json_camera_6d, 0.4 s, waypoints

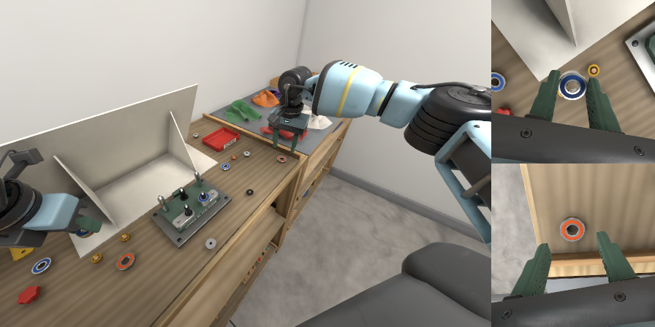R 132 -59 602, 0 75 66, -87 -33 37, 53. L -322 126 349, -2 51 86, 100 -4 4, 31. Base. Camera 1291, 0 -75 -66
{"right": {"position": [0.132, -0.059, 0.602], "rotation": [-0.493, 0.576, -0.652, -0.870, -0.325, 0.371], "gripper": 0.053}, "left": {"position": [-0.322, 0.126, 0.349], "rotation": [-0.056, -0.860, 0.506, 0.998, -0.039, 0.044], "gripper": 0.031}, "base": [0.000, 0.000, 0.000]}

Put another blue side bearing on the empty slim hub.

{"right": {"position": [0.132, -0.059, 0.602], "rotation": [-0.493, 0.576, -0.652, -0.870, -0.326, 0.370], "gripper": 0.053}, "left": {"position": [-0.171, 0.061, 0.369], "rotation": [-0.021, -0.798, 0.602, 1.000, -0.012, 0.019], "gripper": 0.000}, "base": [0.000, 0.000, 0.000]}
